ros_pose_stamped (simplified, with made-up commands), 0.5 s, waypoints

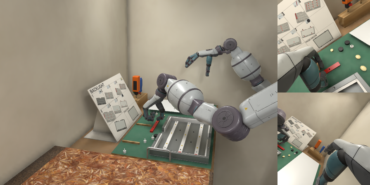R 585 -482 275, 38 3 -93, 92 8 38, 119, tips 21 -14 152, 30 130 154, 6 130 155. L 770 -108 37, -21 0 -98, -98 0 21, 5, tips 24 -40 133, 26 -77 135, 9 -54 92. Base. Camera 444 1195 599, 30 -91 -28, -95 -31 -1
right_pose: {position: {x: 0.5849, y: -0.4819, z: 0.2748}, orientation: {x: 0.663, y: 0.724, z: 0.141, w: 0.131}}
right_gripper: {position: 0.1190}
right_thumb: {thumb_x: 0.0213, thumb_y: -0.0135, thumb_z: 0.1519}
right_index: {index_x: 0.0299, index_y: 0.1296, index_z: 0.1536}
right_middle: {middle_x: 0.0058, middle_y: 0.1303, middle_z: 0.1545}
left_pose: {position: {x: 0.7703, y: -0.1077, z: 0.0371}, orientation: {x: 0.703, y: -0.703, z: -0.076, w: 0.076}}
left_gripper: {position: 0.0053}
left_thumb: {thumb_x: 0.0237, thumb_y: -0.0397, thumb_z: 0.1326}
left_index: {index_x: 0.0265, index_y: -0.0766, index_z: 0.1351}
left_middle: {middle_x: 0.0088, middle_y: -0.0541, middle_z: 0.0923}
base: {forward: 0.0000, left: 0.0000, turn_left: 0.000}

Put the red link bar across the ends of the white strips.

right_pose: {position: {x: 0.5849, y: -0.4821, z: 0.2740}, orientation: {x: 0.663, y: 0.724, z: 0.141, w: 0.131}}
right_thumb: {thumb_x: 0.0213, thumb_y: -0.0134, thumb_z: 0.1520}
right_index: {index_x: 0.0300, index_y: 0.1295, index_z: 0.1536}
right_middle: {middle_x: 0.0057, middle_y: 0.1302, middle_z: 0.1545}
left_pose: {position: {x: 0.7697, y: -0.1058, z: 0.0151}, orientation: {x: 0.703, y: -0.703, z: -0.075, w: 0.076}}
left_gripper: {position: 0.0048}
left_thumb: {thumb_x: 0.0239, thumb_y: -0.0392, thumb_z: 0.1326}
left_index: {index_x: 0.0258, index_y: -0.0759, index_z: 0.1350}
left_middle: {middle_x: 0.0088, middle_y: -0.0542, middle_z: 0.0925}
base: {forward: -0.0008, left: -0.0007, turn_left: -0.001}
